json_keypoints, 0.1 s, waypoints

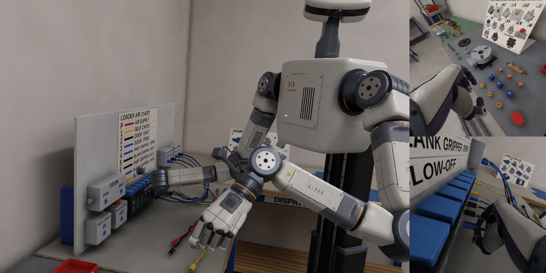R 393 -566 45, 9 -44 -90, -68 -68 26, 0, tips 17 39 107, 19 53 107, 7 45 63, -10 44 55, -22 42 51. L 523 198 229, 20 -29 -93, -82 -57 0, 18, tips 17 -24 106, 17 -70 107, 6 -44 74, -10 -40 66, -22 -39 60. Base. Camera 804 788 574, -41 -90 -16, -91 41 7
{"right": {"points": [381.8, -513.9, 152.4, 399.5, -559.5, 42.3, 385.8, -573.1, 47.6], "thumb": [17.0, 39.0, 106.8], "index": [19.2, 53.5, 107.4], "middle": [6.7, 44.7, 62.7], "ring": [-9.9, 43.7, 55.2], "little": [-22.3, 41.9, 50.8]}, "left": {"points": [498.6, 232.9, 340.7, 507.3, 186.8, 228.6, 538.9, 208.7, 228.6], "thumb": [17.2, -23.5, 106.4], "index": [17.2, -70.1, 107.1], "middle": [6.4, -43.8, 73.9], "ring": [-10.2, -40.3, 65.8], "little": [-21.8, -38.7, 59.9]}, "base": [0.0, 0.0, 0.000]}

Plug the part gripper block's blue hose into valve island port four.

{"right": {"points": [394.7, -523.6, 153.5, 412.9, -568.9, 43.4, 399.2, -582.6, 48.6], "thumb": [20.3, 58.7, 93.0], "index": [22.6, 36.6, 95.6], "middle": [6.7, 44.7, 62.8], "ring": [-10.1, 43.4, 55.4], "little": [-22.0, 41.9, 51.0]}, "left": {"points": [499.5, 232.7, 340.4, 508.1, 186.1, 228.4, 539.6, 208.4, 228.2], "thumb": [17.2, -22.6, 106.4], "middle": [6.2, -43.9, 73.5], "ring": [-10.2, -40.5, 65.4], "little": [-21.5, -38.7, 59.8]}, "base": [-0.2, -0.4, 0.000]}
